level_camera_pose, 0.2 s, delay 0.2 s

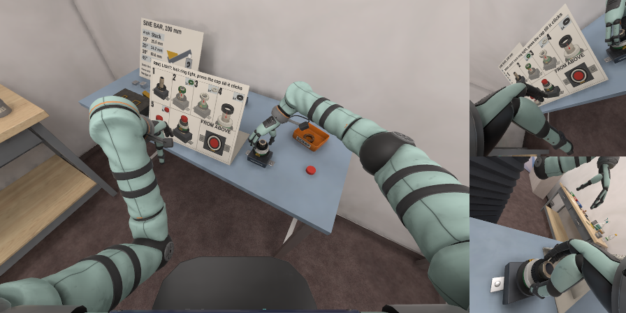R 102 515 452, 0 100 0, -96 0 -27, 48, tips 13 9 104, 18 70 105, 4 69 105. L -194 398 341, 0 100 0, 0 0 -100, 81, tips 13 10 103, 18 -89 104, 3 -90 105. Base. Head 0 50. Camera 1462, 0 79 61, 100 0 0
R525629363500600500404500473048t500500500i500500500m500500500 L451600335500600500500500400081t500500500i500500500m500500500 B500500500 E500500

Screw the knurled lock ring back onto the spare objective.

R525629363500600500404500474023t501523497i499484498m500490499
